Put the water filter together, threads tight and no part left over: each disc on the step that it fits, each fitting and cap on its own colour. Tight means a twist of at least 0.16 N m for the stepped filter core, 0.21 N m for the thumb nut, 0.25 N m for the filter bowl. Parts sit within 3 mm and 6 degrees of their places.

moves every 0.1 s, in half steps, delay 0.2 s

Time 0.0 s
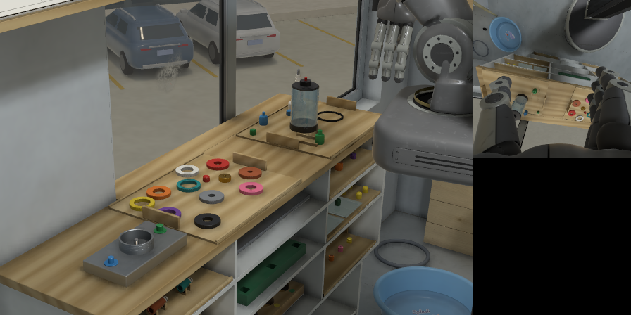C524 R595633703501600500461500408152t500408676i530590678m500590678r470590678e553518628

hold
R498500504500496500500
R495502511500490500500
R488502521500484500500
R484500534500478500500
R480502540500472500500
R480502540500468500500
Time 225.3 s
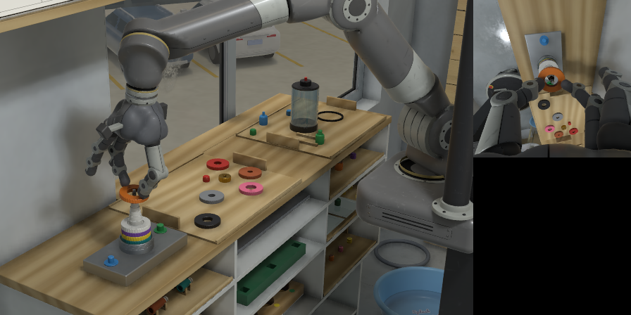C524 R451662590489599506425488565031t500473676i530595676m500528678r470595676e552579619

R496526504493500489500
R498526502495500492500
R498522502498500496500
R500518502
R500512502
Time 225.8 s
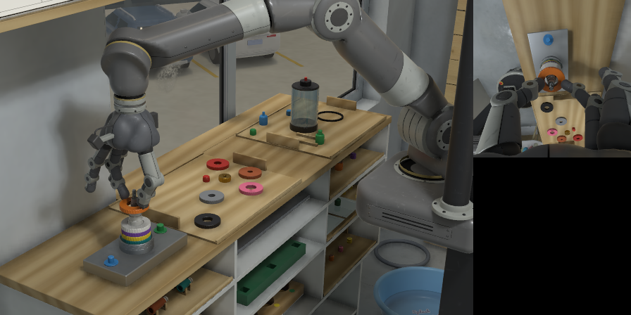C524 R450669591499600500424500565031t500473676i530595676m500528678r470595676e544585620

R500506500
hold
hold
hold
R502500502
R502502502
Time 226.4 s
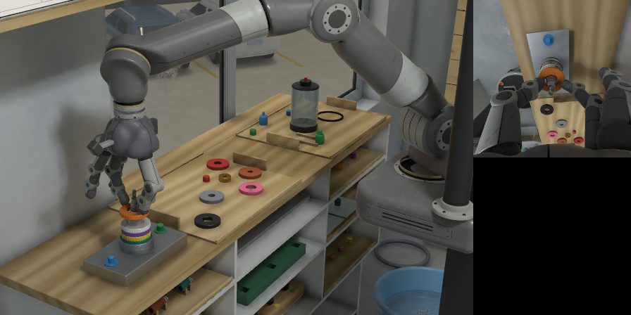C524 R450671591499600500424500565031t500473676i530595676m500528678r470595676e543585620

R502504500
R502506500
R502508500
R502508502
R500508502
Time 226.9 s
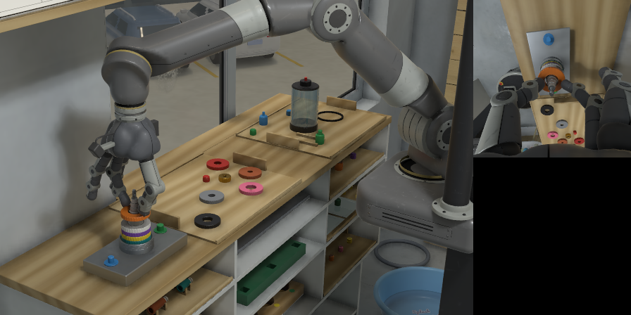C524 R451673591499600500424500565031t500473676i530595676m500528678r470595676e544585620

R500508500
R500510500
R500510500
R500500500
hold
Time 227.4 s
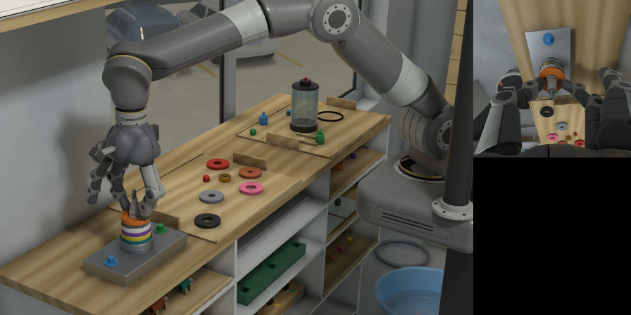C524 R451675591499600500424500565031t500474676i530595676m500528678r470595676e543585620

hold
hold
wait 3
Rt500507497i500503498m500486495r500504498
Rt500500499i500515492m500494498r500515492
Rt500493500i500524485m500503500r500522487
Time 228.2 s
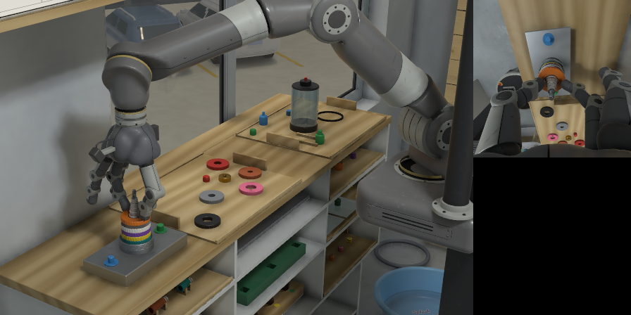C524 R450675591499600500424500565031t500474676i530595676m500528678r470595676e543586620

Rt500491500m500506500
Rt500491500i500515489m500507500r500516489
Rt500495500i500509493r500511491
Ri500506495m500502500
hold
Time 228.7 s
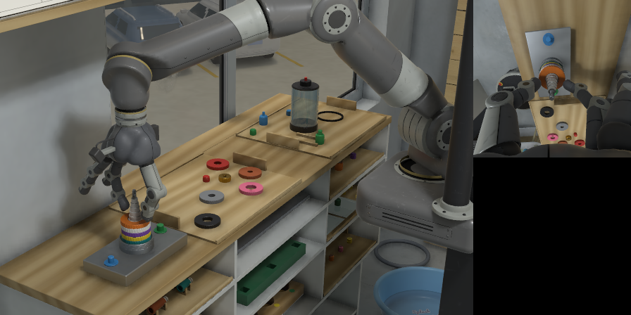C524 R451675591499600500424500565044t500465676i530620660m500533678r470620661e543586620

R503498506r500505496
R507498511r500505496
R515498523500502500500
R522498534
R529498547500502500500
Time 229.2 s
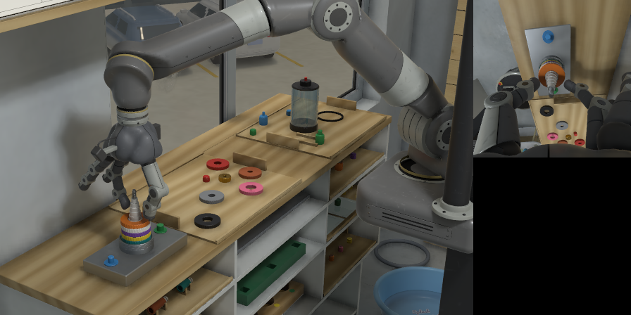C524 R452675593499600500424500565046t500464676i530624657m500534678r470623658e544585621

R536498556500504500500
R546500565
R554502570500504498500
R559504576500508498500
R557508576500508500500
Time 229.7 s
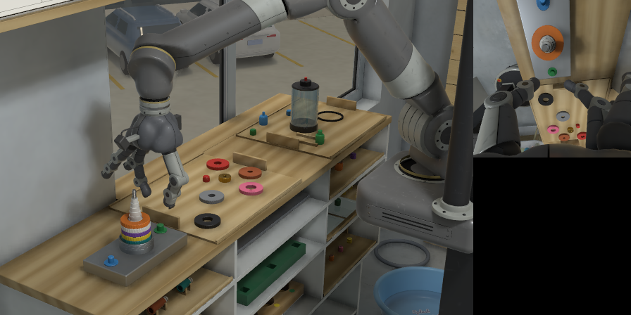C524 R463675610499600500427500568046t500464676i530624657m500534678r470625657e555573630

R557512576502508500500
R557518576502508498500
R557520576500508498500
R559518578500508500500
R561516578502508500500
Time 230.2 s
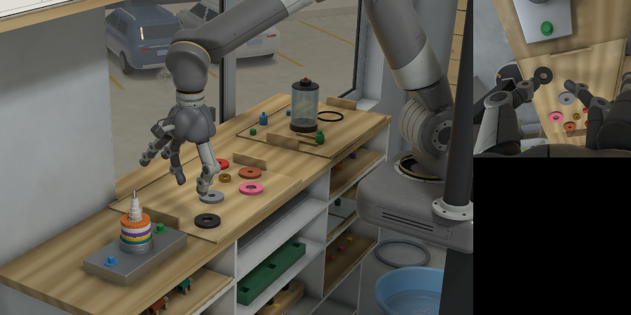C524 R477678629499600500432500573046t500464676i530624657m500534678r470625657e565567636

R561516578502508498500
R559518578500508498500
R561516576500510500500
R558512570502508500500
R551512563502506498500
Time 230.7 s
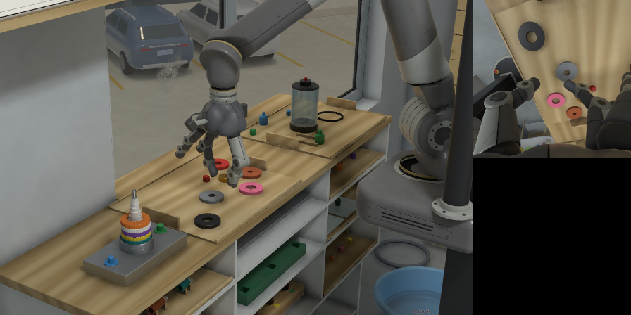C524 R496684654499600500439500579046t500464676i530624657m500534678r470625657e579561645

R540512554500506498500
R533512545500506500500
R526514533502504500500
R517520522
R510524513
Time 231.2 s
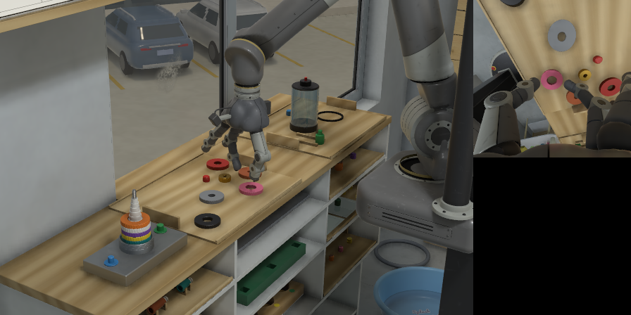C524 R506687667499600500443500582046t500464676i530624657m500534678r470625657e584559648

R505522506
R502516502
R500510500
R500506500
hold
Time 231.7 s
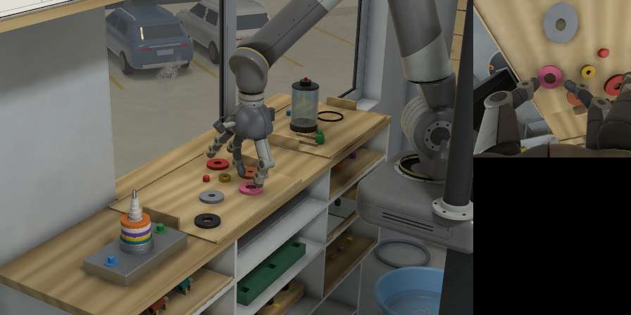C524 R508692669499600500443499582046t500464676i530624657m500534678r470625657e581560648

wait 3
R500502500
R500504500
R500504500
R500506500
R500506502
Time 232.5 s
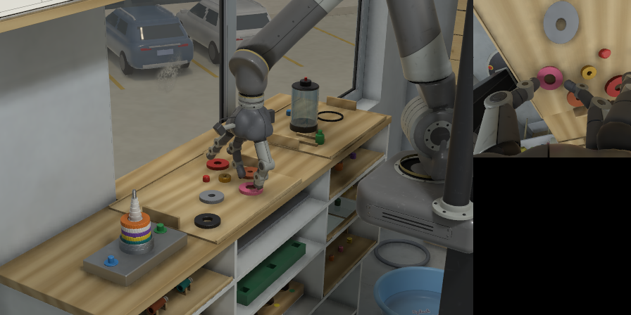C524 R508693669499600500443499582046t500464676i530624657m500534678r470625657e580560648

R500508502500502500500
R500508500
R500508500
R500506500
R500504500
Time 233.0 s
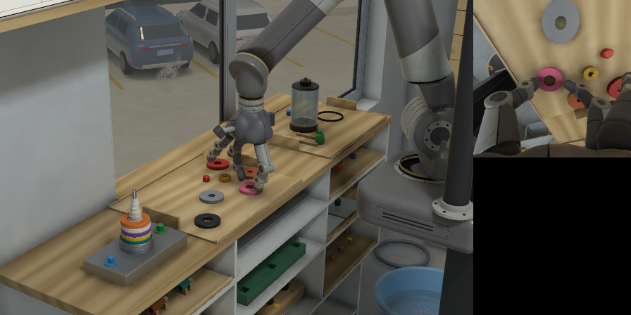C524 R508695670499600500444499583046t500464676i530624657m500534678r470625657e579561648

R500504500
hold
R500498500
hold
hold
